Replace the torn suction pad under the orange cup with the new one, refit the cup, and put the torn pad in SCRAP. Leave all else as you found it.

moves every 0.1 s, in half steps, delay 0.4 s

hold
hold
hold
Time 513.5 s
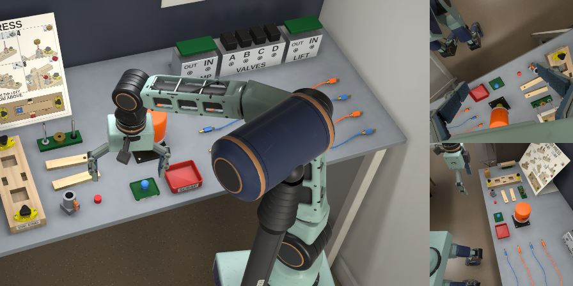C550 R494832497500600500401500483138e577745471

Re503500509
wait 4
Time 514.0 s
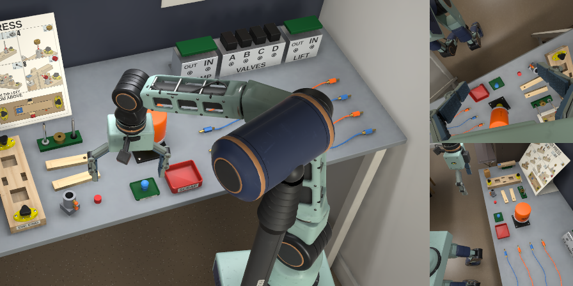C550 R494832497500600500401500483138e577745471

hold
hold
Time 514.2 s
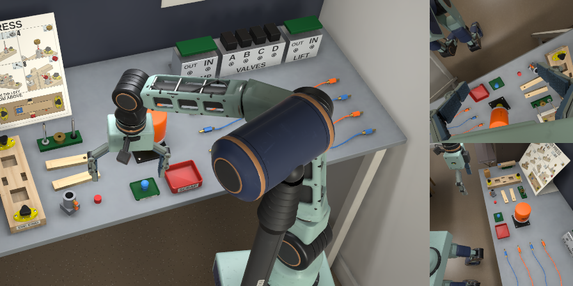C550 R494832497500600500401500483138e577745473

B502505500
B506514500
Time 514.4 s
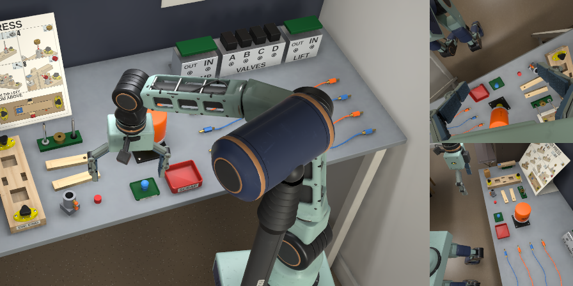C550 R494832497500600500401500483138e577745473

B510522500
B512527500
B512528500
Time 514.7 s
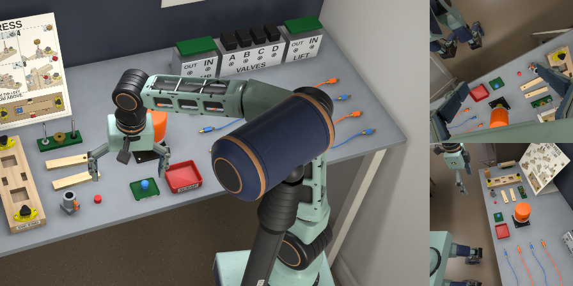C550 R494832497500600500401500483138e577745473

B511526500
B509521500
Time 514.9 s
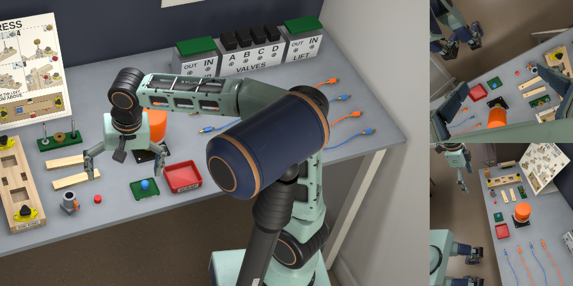C550 R490832498499600500401499483138e574745473

B506513500
hold
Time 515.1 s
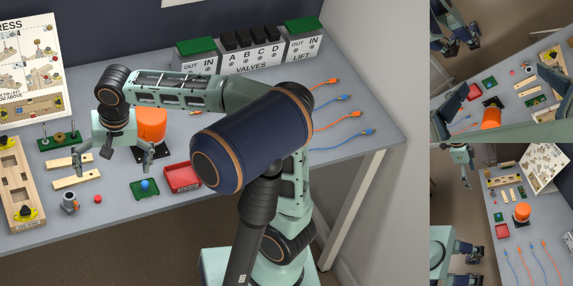C550 R483832500500600500401500483138e568745475

hold
hold
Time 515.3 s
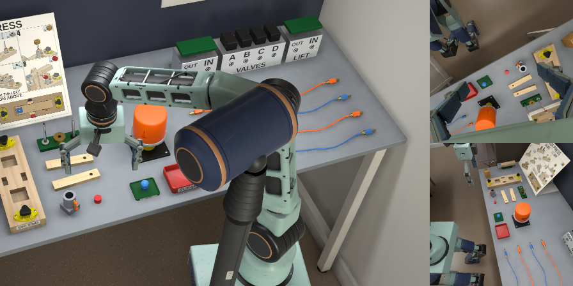C550 R477832501500600500401500483138e561745476

hold
hold
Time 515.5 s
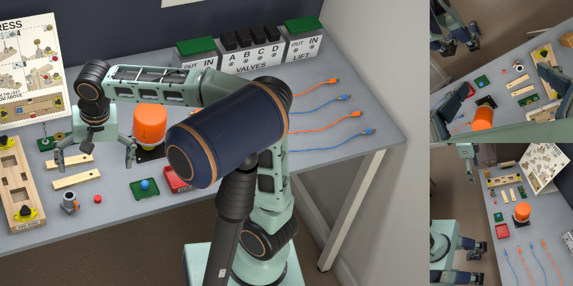C550 R474832502500600500401500483138e558745477

R506504519500496500500
R515508540500494500500
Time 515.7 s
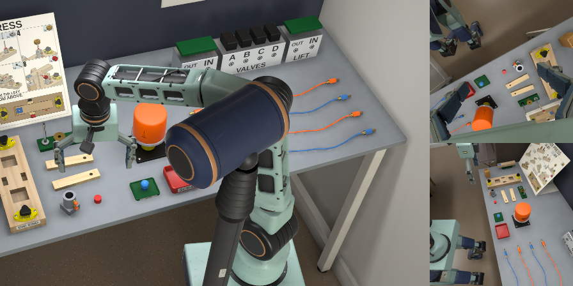C550 R475832502500600500401500483138e558745477

R526514566500492500500
R531518583500492500500
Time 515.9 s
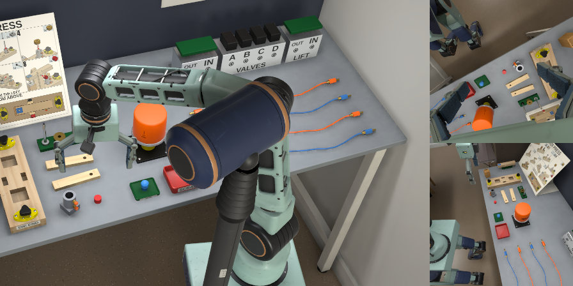C550 R475832502500600500401500483138e558745477

R535520596500492500500
R536520598500492500500
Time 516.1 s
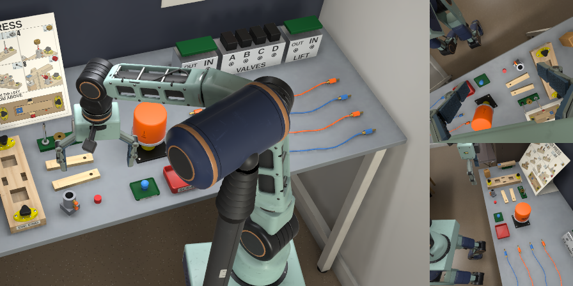C550 R476833504500600500402500481138e558745477

R537520599500492500500
R537520599501492499500
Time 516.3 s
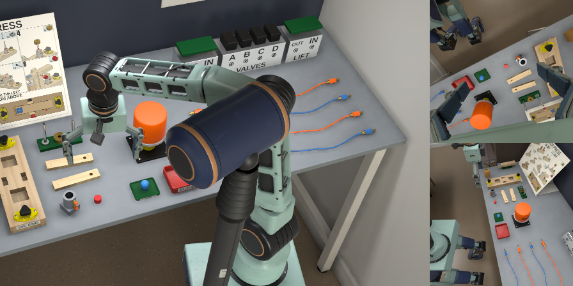C550 R479835512500600500402500478138e558745478

R537520599501492499500
R536520598501492501500
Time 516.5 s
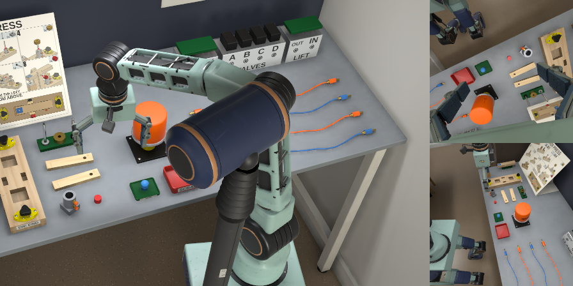C550 R483837523500600500403500475138e558746481

R539522601501494501500
R537520596503494500500
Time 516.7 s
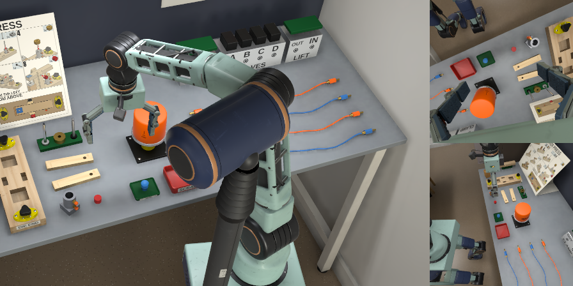C550 R488839534500600499404500472138e558746484

R535518590501492499500
R529516582501492499500
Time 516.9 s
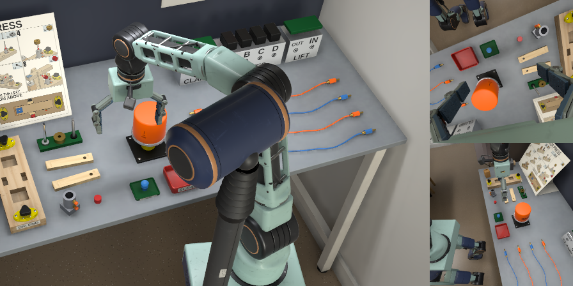C550 R492841545500600499405500468138e556747489

R524514567503492500500
R518510546501492501500
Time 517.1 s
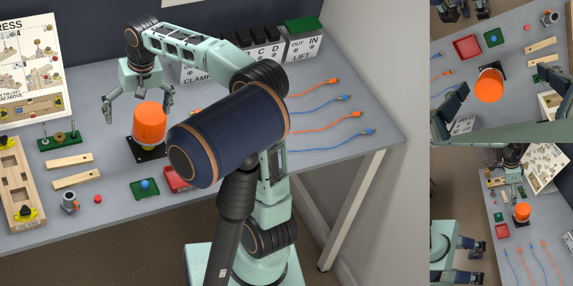C550 R496844556500600499406499466138e556749494

R509504522
hold
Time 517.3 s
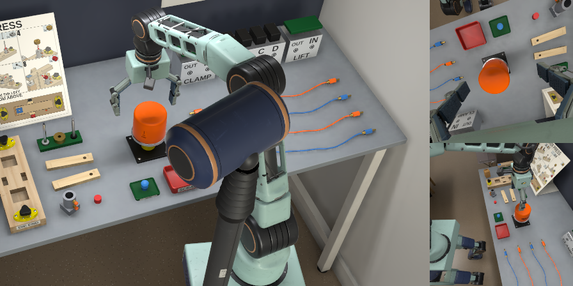C550 R500846566500600499407500463138e555751500

hold
hold
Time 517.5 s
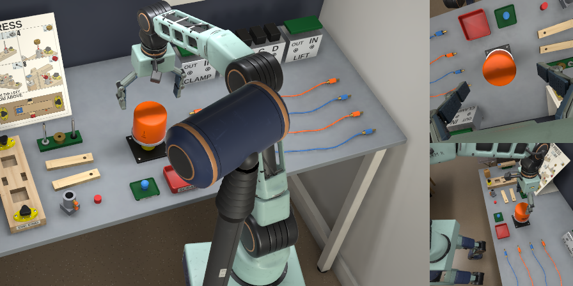C550 R503847572500600499408500460138e554753504

R500500500
R500502500501500499474
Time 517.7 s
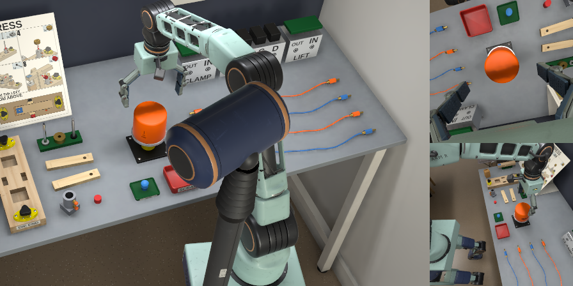C550 R504848574500600499409499459138e554754506

R500514500
R499528499500500500500
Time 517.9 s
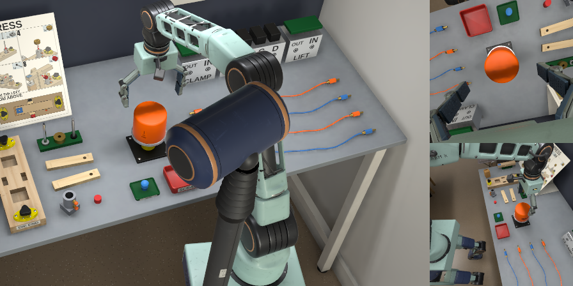C550 R504847574500600500409500459138e554754506

R499546499
R497556500
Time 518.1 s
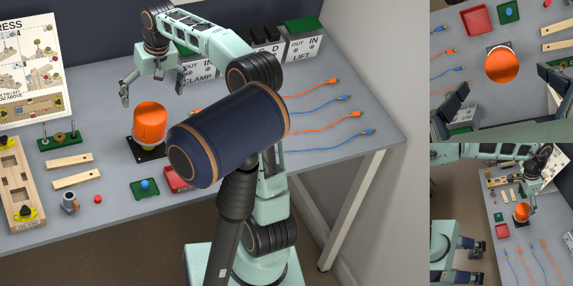C550 R504848574500600500409500459138e554754506

R499556499
R500548500
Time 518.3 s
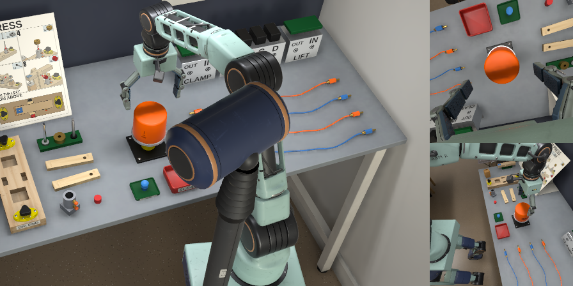C550 R504850574500600500409500459122e554754506

R500534500
R500524500
